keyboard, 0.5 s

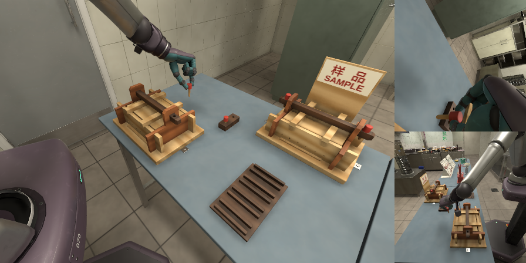R -30 332 627, 34 89 -30, 70 -3 71, 5, tips 15 32 124, 16 60 126, 7 45 63, -10 42 56, -22 41 51. Base. Camera 487, 0 67 74, 100 0 0

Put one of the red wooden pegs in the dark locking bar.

> a114 r39 w14 x5
